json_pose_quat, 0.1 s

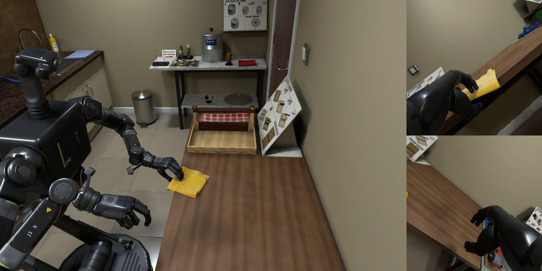R 415 -272 183, 34 3 -94, 94 8 34, 47, tips 15 15 125, 24 78 126, 7 78 126, -10 40 66, -21 39 59. L 445 128 -1, 65 -18 -74, -71 20 -67, 32, tips 15 -24 125, 24 -71 125, 7 -70 125, -10 -40 66, -22 -39 60. Base. Camera 695 -802 833, -11 84 -54, 99 10 -4
{"right": {"position": [0.415, -0.272, 0.183], "rotation": [0.117, 0.664, 0.727, 0.128], "gripper": 0.047, "thumb": [0.015, 0.015, 0.125], "index": [0.024, 0.078, 0.126], "middle": [0.007, 0.078, 0.126], "ring": [-0.010, 0.040, 0.066], "little": [-0.021, 0.039, 0.059]}, "left": {"position": [0.445, 0.128, -0.001], "rotation": [0.216, -0.564, 0.743, -0.287], "gripper": 0.032, "thumb": [0.015, -0.024, 0.125], "index": [0.024, -0.071, 0.125], "middle": [0.007, -0.070, 0.125], "ring": [-0.010, -0.040, 0.066], "little": [-0.022, -0.039, 0.060]}, "base": [0.000, 0.000, 0.000]}

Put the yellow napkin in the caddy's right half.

{"right": {"position": [0.415, -0.273, 0.183], "ring": [-0.010, 0.041, 0.066]}, "left": {"position": [0.444, 0.128, -0.002], "rotation": [0.202, -0.569, 0.751, -0.267], "gripper": 0.029, "thumb": [0.015, -0.027, 0.124], "index": [0.023, -0.069, 0.125], "middle": [0.007, -0.069, 0.125], "little": [-0.021, -0.039, 0.059]}}
